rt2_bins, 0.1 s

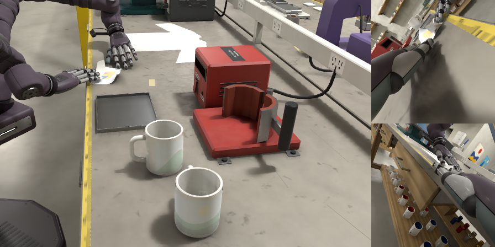R 233 331 816, -14 43 -89, -7 89 44, 32, tips 61 118 83, 27 159 110, 4 170 116, -19 162 111, -41 136 96. L 214 611 830, 35 -6 -94, -67 68 -29, 32, tips 61 -118 82, 30 -161 108, 4 -171 116, -18 -161 111, -41 -136 96. Camera 1119 -381 1366, -45 74 -50, 84 54 3

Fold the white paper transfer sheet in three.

0 128 128 128 128 128 128 183 128 128 128 128 128 128 128 128 128 128 128 128 128 128 128 130 128 128 128 128 128 188 128 128 128 127 128 129 128 128 128 128 128 128 128 128 128
